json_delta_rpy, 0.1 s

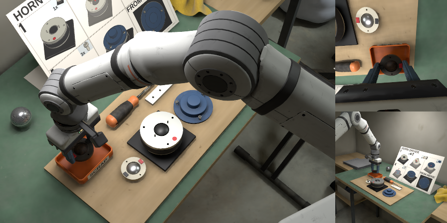R 535 440 67, 0 0 -100, -43 90 0, 57. Camera 0 494 1014, 48 -24 -84, -45 -89 1

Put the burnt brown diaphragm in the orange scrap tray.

{"arm": {"position": {"x": 0.0, "y": -1.2, "z": -7.9}, "rotation": {"roll": 0.0, "pitch": 0.0, "yaw": -0.7}, "grip": 0.46}}
